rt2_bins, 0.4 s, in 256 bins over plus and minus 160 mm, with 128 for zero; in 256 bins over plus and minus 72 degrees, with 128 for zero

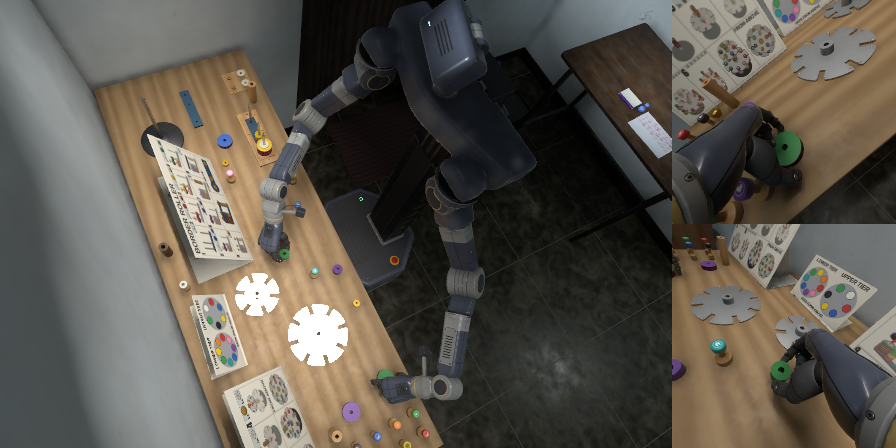R 487 82 58, -25 34 -91, 80 60 1, 16, tips 15 25 124, 15 68 125, 6 45 64, -10 42 58, -22 41 52. L 354 583 16, -4 -17 -98, -97 23 0, 47, tips 15 -4 124, 15 -89 125, 6 -43 74, -10 -40 66, -21 -39 59. Base. Camera 656 430 1393, -26 -26 -93, -89 44 13

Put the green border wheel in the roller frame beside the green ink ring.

0 128 128 128 128 128 128 252 128 128 128 128 128 128 128 128 128 128 128 128 128 128 128 129 130 128 128 128 128 169 128 117 128 128 139 128 128 128 128 128 128 128 128 128 128 128 128 128
